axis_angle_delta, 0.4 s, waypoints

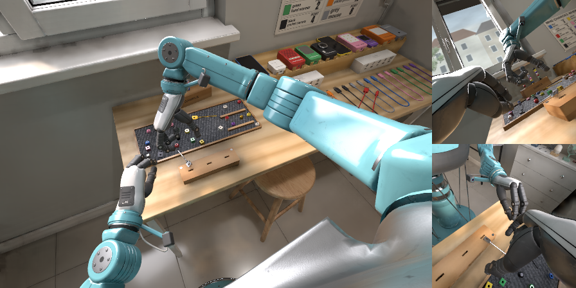R 504 -126 75, -34 -24 -91, -14 97 -21, 43, tips 16 4 125, 16 79 112, 7 44 75. L 485 -27 59, 64 -49 -59, -60 15 -78, 2, tips 15 -38 124, 21 -55 125, 4 -56 125. Base. Camera 166 -36 524, 52 -29 -80, -49 -87 0

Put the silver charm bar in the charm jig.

right position: 0.0 0.7 -3.0; rotation: -0.23 -0.92 0.32 0.6; gripper: 2.1; thumb: 0.0 1.5 -1.8; index: 0.2 -1.7 -0.4; middle: 0.0 0.0 0.0
left position: -0.1 0.0 0.0; gripper: 0.2; thumb: 0.0 0.0 0.0; index: 0.0 -0.1 -0.1; middle: 0.0 0.1 0.0
base: 0.0 0.1 0.0
